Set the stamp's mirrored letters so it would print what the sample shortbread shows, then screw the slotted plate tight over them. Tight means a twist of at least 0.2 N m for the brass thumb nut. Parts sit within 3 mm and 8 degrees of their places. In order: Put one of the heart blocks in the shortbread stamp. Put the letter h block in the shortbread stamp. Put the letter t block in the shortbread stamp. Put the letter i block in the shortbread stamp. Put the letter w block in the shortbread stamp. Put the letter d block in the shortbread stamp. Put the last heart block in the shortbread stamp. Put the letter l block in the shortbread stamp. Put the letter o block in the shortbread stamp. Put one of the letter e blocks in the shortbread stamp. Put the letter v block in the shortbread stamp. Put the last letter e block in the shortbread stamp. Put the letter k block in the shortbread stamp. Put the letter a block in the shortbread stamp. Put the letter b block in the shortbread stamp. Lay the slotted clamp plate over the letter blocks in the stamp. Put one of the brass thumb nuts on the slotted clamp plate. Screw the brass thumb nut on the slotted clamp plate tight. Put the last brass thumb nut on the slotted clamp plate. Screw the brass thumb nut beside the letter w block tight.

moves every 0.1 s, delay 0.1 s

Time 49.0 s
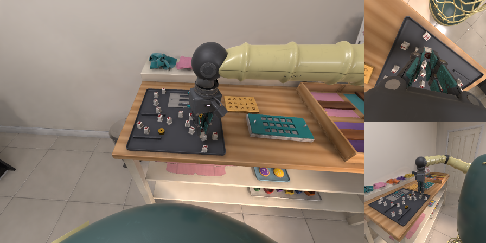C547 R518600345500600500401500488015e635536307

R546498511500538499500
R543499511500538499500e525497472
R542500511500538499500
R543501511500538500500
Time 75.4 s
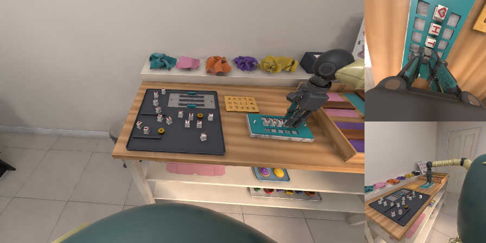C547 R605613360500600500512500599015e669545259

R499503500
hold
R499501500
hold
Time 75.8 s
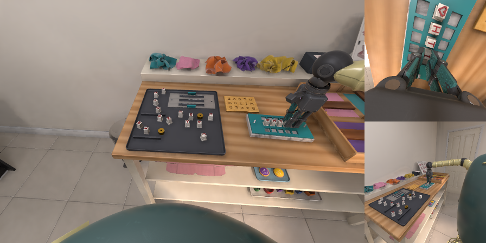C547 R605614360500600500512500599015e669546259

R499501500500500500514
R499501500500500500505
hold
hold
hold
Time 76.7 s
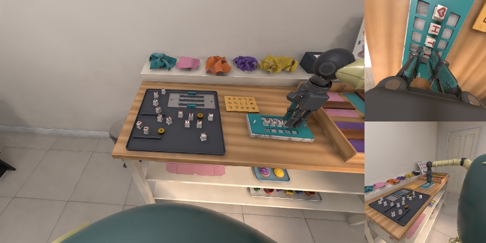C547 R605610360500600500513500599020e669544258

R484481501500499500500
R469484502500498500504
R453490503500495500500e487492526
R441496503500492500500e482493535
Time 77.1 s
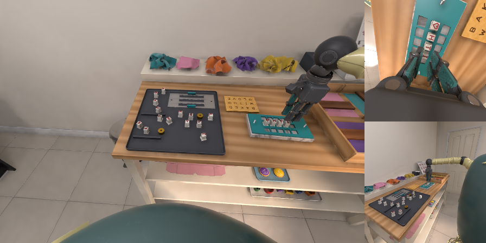C547 R596603361500600500510500599024e665539265

R436500503499489500500e478491540
R435500504500485500500e475492542
R435500504500483501500
R436500503500482501500
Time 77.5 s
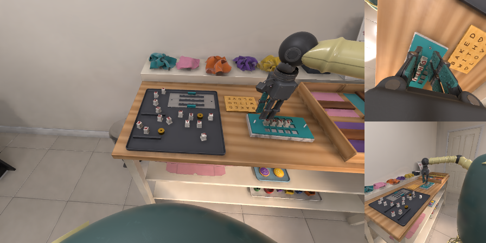C547 R565602362501600500488500599024e655535283

R435500504500482501500
R434500503500482501500e464497543
R435500503500482501500e462499542
R437499504500482500500e460498540
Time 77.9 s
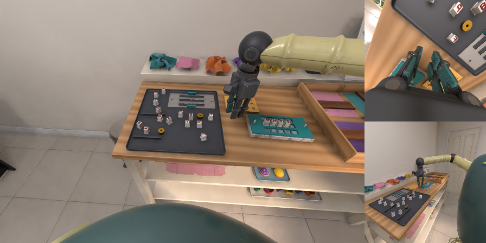C547 R540602363500600500464500593024e639533302

R436500504500482500500e457499539
R435500504501482501500
R435501504501482501500
R436500503500482501500
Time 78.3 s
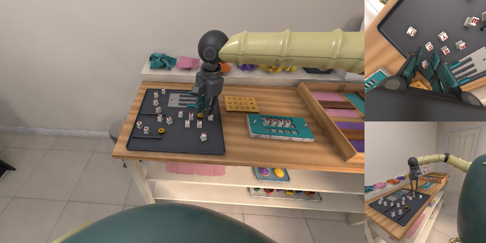C547 R512602365501600500441500580024e618532318

R435500502500481501500
R436501503500482501500
R436501503501483501500e446508527
R437502504501485500500
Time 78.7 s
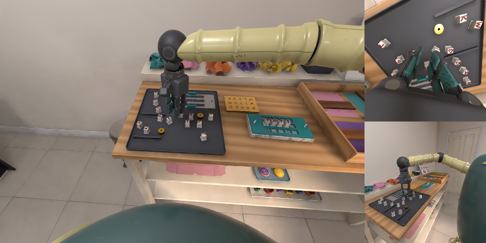C547 R484602367500600499421501561024e595534331

R439507504501488500500
R443512504501492501500
R459516503500496501500
R479518502500498501500
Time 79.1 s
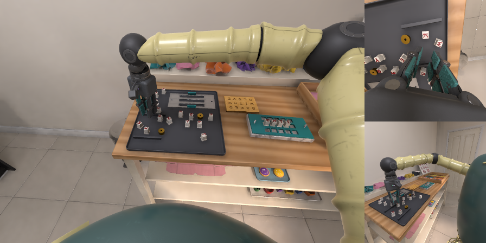C547 R459607368501600500412501548024e573538339

R493513501
hold
R500500500
hold
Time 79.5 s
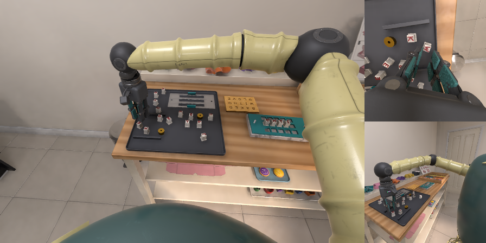C547 R455611368500600499411500547024e571539340

R501500501
hold
hold
R502500500
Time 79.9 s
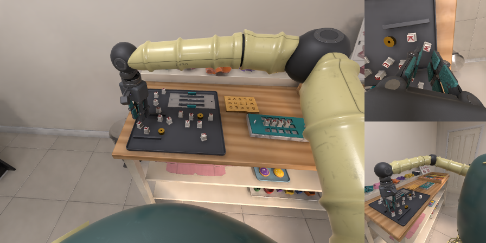C547 R455611369500600500412500547024e571540340

hold
hold
hold
R498507497500502500500
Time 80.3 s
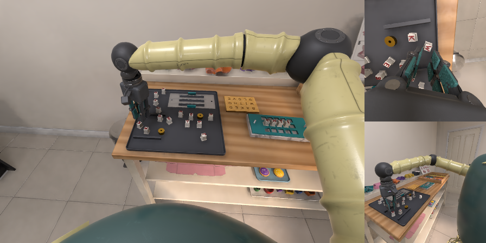C547 R456611369500600500412500547024e572540340

R497513494500503500500
R498515495
R499513498
hold
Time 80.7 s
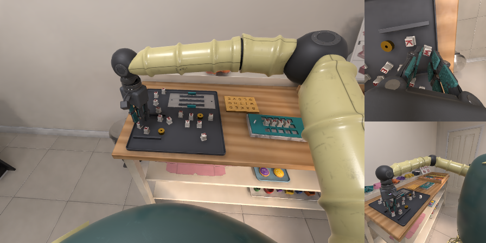C547 R455616367500600500413500549024e571542340

R500502500500500500486
hold
hold
hold
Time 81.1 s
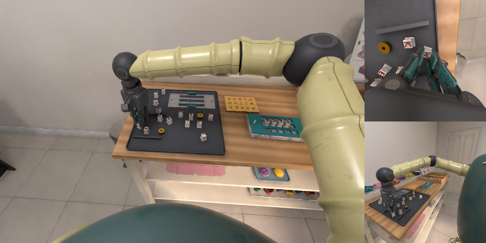C547 R455617367500600500413500549015e571542340

R500498500
R500490500500500500493
R502479500
R511465499500501500500
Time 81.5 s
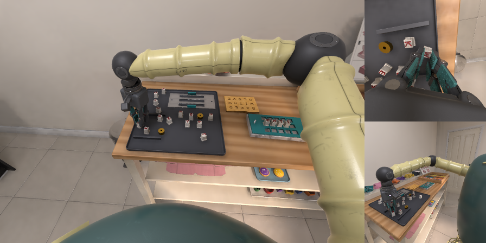C547 R455614367500600500413500549015e571540340

R522457498500502500500
R539469497500504500500
R554485498500507500500
R562496498499511500500
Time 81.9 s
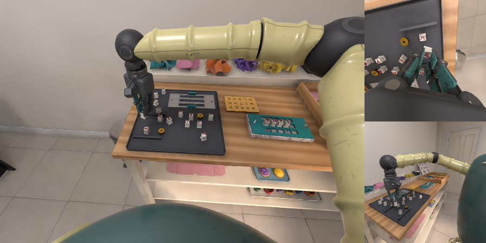C547 R468600366499600501415499553015e587533334

R562500497499513499500
R562501497499515499500
R563500497499516499500
R564500497499516499500e553501470
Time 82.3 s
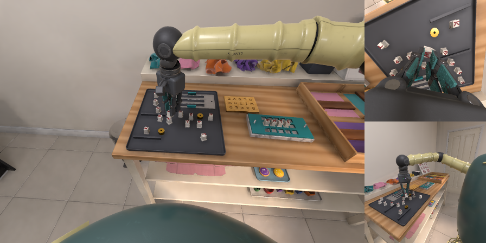C547 R495600365499600500428499569015e611531323

R563500497500517499500e551502468
R562500498500517500500
R562500498499516500500
R562501497499516499500
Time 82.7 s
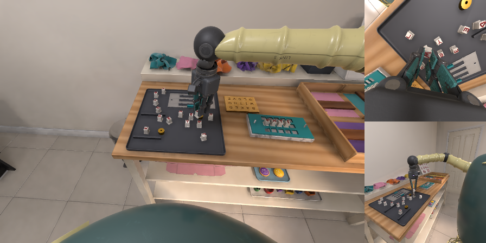C547 R522599364499600501447499585015e632532308

R561501497500516499500
R561501497500516499500e538506461
R562500497500516499500e536508460
R563500497499516499500
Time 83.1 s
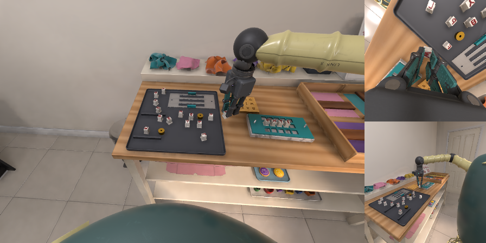C547 R549600362499600500469499595015e649534290

R562500498499517500500
R562499498500517500500
R562499498500516499500
R561499498500514499500e522509463
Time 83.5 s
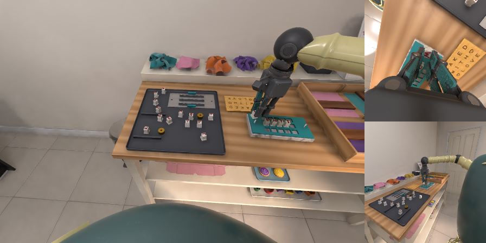C547 R576599361499600500493500600015e661536272

R561500498500512499500e520511465
R561503498500509499500e518512466
R558508498500507499500
R542517498
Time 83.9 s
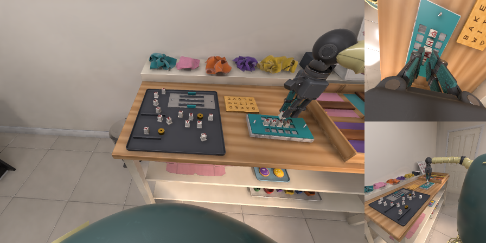C547 R603601360499600500510500600015e669542257

R523523499
R508522500
R501516500
R499508500
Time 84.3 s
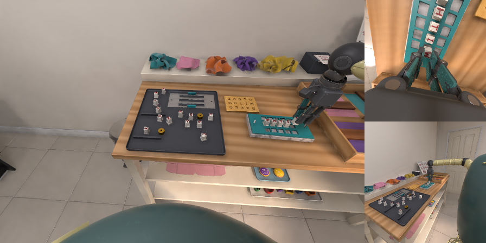C547 R613609359500600500512500599015e671546254

hold
hold
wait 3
R498499500
R497499500
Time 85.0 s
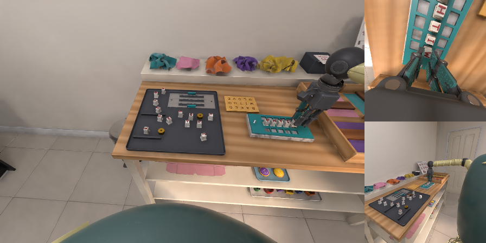C547 R613611359500600500512500599015e671546255

hold
hold
hold
R500501499
R500502499
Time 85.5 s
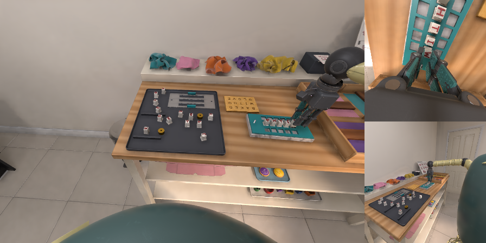C547 R612611359500600500512500599015e671546255

R500503499
R499503500
R499504500
R499504500
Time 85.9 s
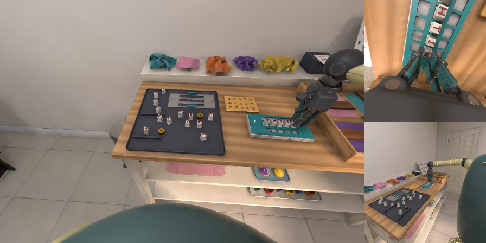C547 R612612359500600500512500599015e671546255

hold
hold
R499501500
R499499500
hold
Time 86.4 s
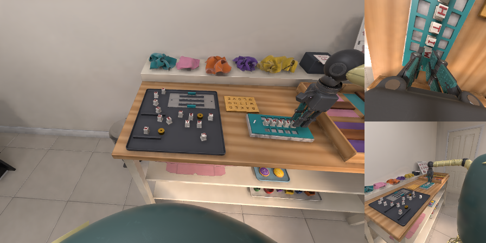C547 R612612359500600500512500599015e671546254

R499500499
R500501499
R500502499
R500504499
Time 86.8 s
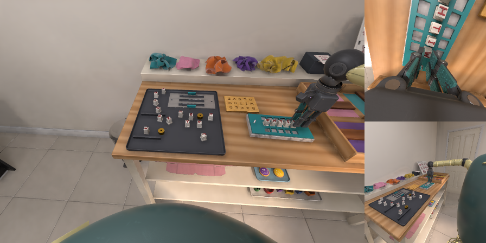C547 R612612359500600501512499599015e671546254

R499505499
hold
hold
R500502499
R500499499
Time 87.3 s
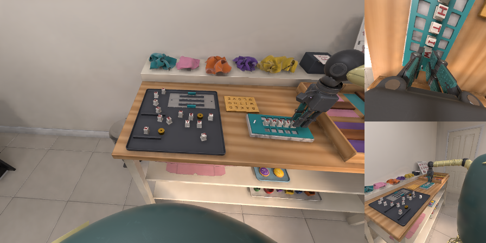C547 R612612359500600501512499599015e671546254

R501499500
R501500500
R501502500
R500502500
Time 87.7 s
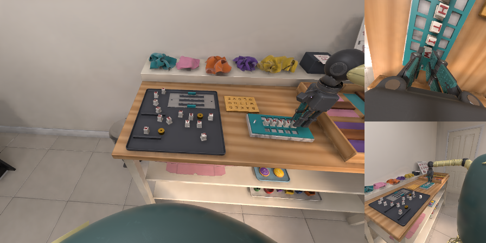C547 R613612359500600500512500599015e671546254

R500504500
R500505500
R500506500
hold
R500505500
hold
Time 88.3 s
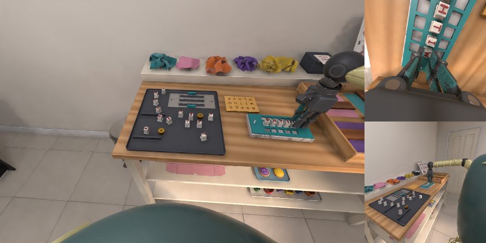C547 R612613359500600500512500599015e671547254

R500500500500500500514
R500500500500500500505
hold
hold
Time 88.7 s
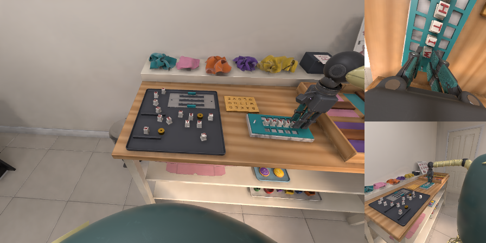C547 R612613359499600500512500599020e671547254

hold
R499493500
R500487500e500499499
R500482500
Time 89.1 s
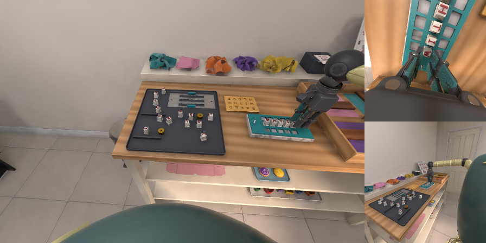C547 R612611359500600500512500599020e671546254

R498482500
R487482503
R473485506500501500500
R456491508499502499500
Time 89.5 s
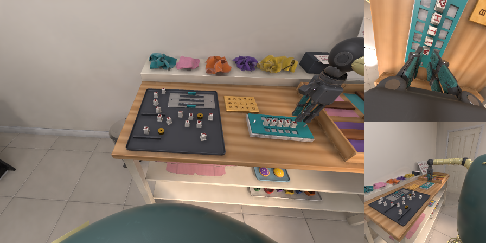C547 R607603360499600501512500599020e669542257

R444497509499503499504e483489536
R439500511500504500500e480491540
R439500511500505501500e477490541
R440499510500506501500e475489540
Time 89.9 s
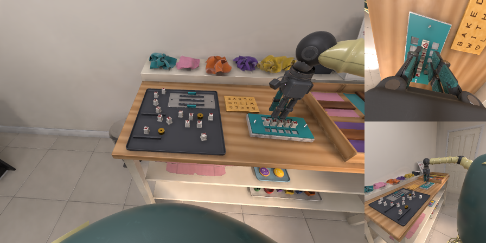C547 R582603365500600500518500598024e660537274

R440499510500507500500e473490540
R440500510501507500500
R440500510501506501500
R440500510500506501500
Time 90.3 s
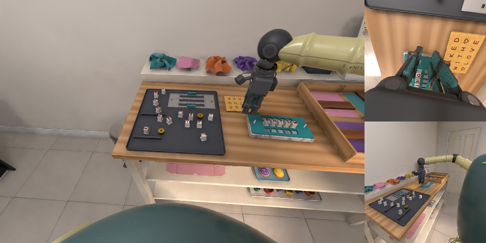C547 R556602369500600500528500596024e647532292

R441500511500507501500
R440500511500507500500e460494538
R439499511500507500500
R439500511501507501500
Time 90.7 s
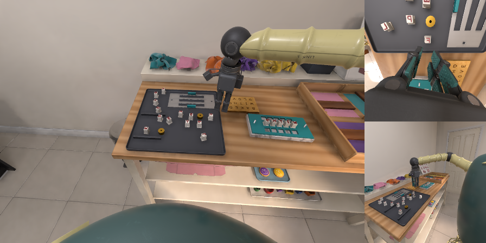C547 R530602374501600499538500593024e629529309

R440500511501506501500
R441501511501506501500
R440501511500507500500
R439501510500506500500
